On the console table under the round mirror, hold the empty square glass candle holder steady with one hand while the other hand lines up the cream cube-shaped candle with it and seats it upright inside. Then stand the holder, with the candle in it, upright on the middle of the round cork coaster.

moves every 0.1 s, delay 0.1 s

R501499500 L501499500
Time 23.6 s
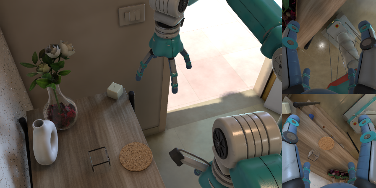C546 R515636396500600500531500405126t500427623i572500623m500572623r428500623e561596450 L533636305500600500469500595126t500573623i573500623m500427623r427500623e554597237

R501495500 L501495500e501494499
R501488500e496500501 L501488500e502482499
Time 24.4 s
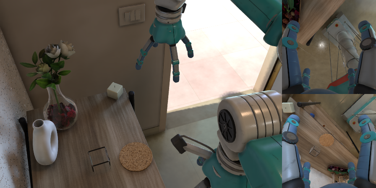C546 R515625396500600500531500405126t500427623i572500623m500572623r428500623e559592451 L533626305501600500469500595126t500573623i573500623m500427623r427500623e555582237

hold
R501498500
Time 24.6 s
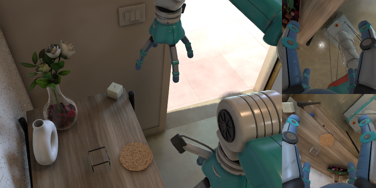C546 R515626396500600500531500405126t500427623i572500623m500572623r428500623e558593451 L533627305501600500469500595126t500573623i573500623m500427623r427500623e555581237

hold
R499499499 L501500502501500498500
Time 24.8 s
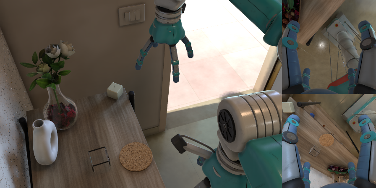C546 R515626396500600500531500405126t500427623i572500623m500572623r428500623e558593450 L533627305501600500469500595126t500573623i573500623m500427623r427500623e555581237

R495502496e499488498 L503505506505499493500
R491505492e496484495 L506510510510498486500
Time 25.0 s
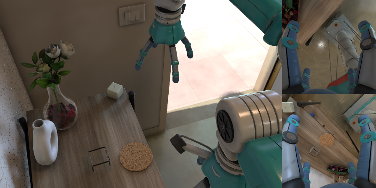C546 R514626396500600500531500405126t500427623i572500623m500572623r428500623e558593450 L533627306503600502469499595126t500573623i573500623m500427623r427500623e555582237

R486508489e486496492 L509513515514497478500
R480511485e475515489 L510512519517496473500
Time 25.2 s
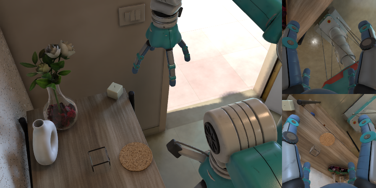C546 R512628394500600500531500405126t500427623i572500623m500572623r428500623e557589449 L535630308515598510467495594126t500573623i573500623m500427623r427500623e554586237

R476514481e468524485 L510507521519494470500
R475516478500499500500e468523482 L510501520518493469500
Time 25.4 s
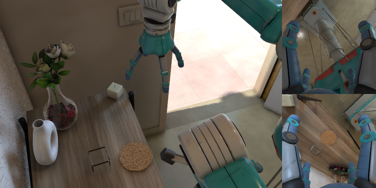C546 R507631391500600500531500405126t500427623i572500623m500572623r428500623e552592447 L537633313535591523462491592126t500573623i573500623m500427623r427500623e553594238

R474516478e471517481 L509493518517493469500
R474517479t500507500i494500500m500494500r506500500e474515481 L508489517517493469500
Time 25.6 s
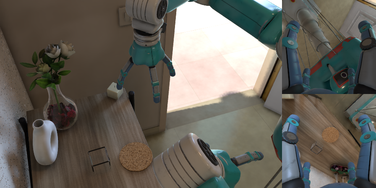C546 R501635386501600500532500405126t500427623i572500623m500572623r428500623e545597443 L540632318554576537455489589126t500573623i573500623m500427623r427500623e553602240

R473517479t500512500i488500500m500488500r512500500e476515480 L506483516516493468500
R474518478500499501500t500511500 L504481513514494467500t500493500i493500500m500507500r507500500
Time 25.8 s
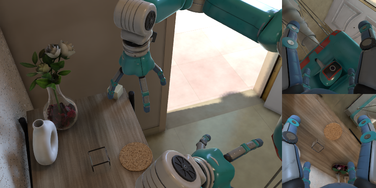C546 R495639381501600500532500405125t500431624i569500624m500569624r431500624e539600439 L542629322567556548448490585126t500573623i573500623m500427623r427500623e554608242

R474517478t500509499i490500499m500490499r510500499 L502477510514495467500t500488500i488500500m500512500r512500500
R475518479t500506500i490500500m500490500r510500500 L501475508513495466500t500488500i488500500m500512500r512500500
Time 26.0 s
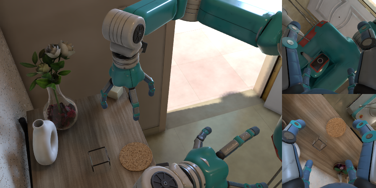C546 R489643376501600500532500405109t500439623i561500624m500561624r439500624e533604434 L543624324576533556442495582125t500569624i569500624m500431624r431500624e554614245

R476520480499499501500t500505500i491500500m500491500r509500500 L500474504513496466500t500491500i489500500m500511500r511500500
R477521480t500505500i495500500m500495500r505500500 L498474501513498466500t500494500i489500500m500511500r511500500
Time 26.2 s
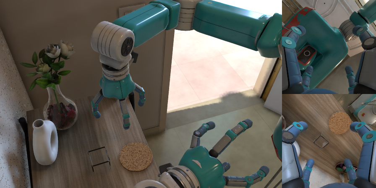C546 R484647372500600500533500405100t500443623i556500623m500556623r444500623e529608429 L543618326579508560439503579108t500561623i561500623m500439623r439500623e556620248

R478523482t500506500i496500500m500496500r504500500 L497474498513500466500t500495500i489500500m500511500r511500500
R479524483t500503501i488500500m500488500r512500500 L497475495513501466500t500495500i496500500m500504500r504500500
